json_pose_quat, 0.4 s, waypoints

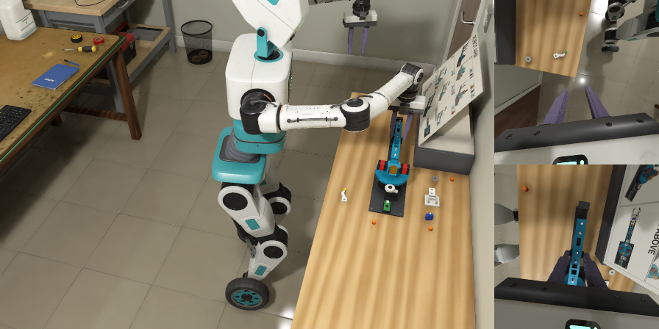R 546 -29 971, 0 1 -100, 98 -18 0, 35. L 401 419 1064, 0 0 -100, -98 -17 0, 44. Base. Camera 218 -1494 2110, -12 74 -67, 99 13 -4
{"right": {"position": [0.546, -0.029, 0.971], "rotation": [0.004, -0.767, -0.642, -0.005], "gripper": 0.035}, "left": {"position": [0.401, 0.419, 1.064], "rotation": [0.001, 0.766, -0.643, 0.001], "gripper": 0.044}, "base": [0.000, 0.000, 0.000]}

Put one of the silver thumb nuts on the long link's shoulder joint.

{"right": {"position": [0.545, -0.031, 0.984], "rotation": [0.003, -0.767, -0.642, -0.003]}}
